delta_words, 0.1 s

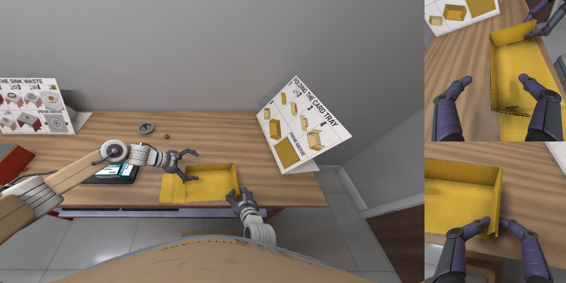R 108 622 224, -9 64 76, 99 -3 14, 8, tips 0 -15 143, 0 10 142. L -71 567 313, 77 62 17, 3 23 -97, 87, tips 0 52 146, 0 -52 146. Base. Head 0 52. Camera 648, 0 78 62, 100 0 0

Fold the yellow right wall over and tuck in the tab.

R right 1 down 4 away 1 tipaway 0 close 8t500517492i500478490 L right 6 up 3 tipaway 2 cw 1 close 6t500494500i500506500
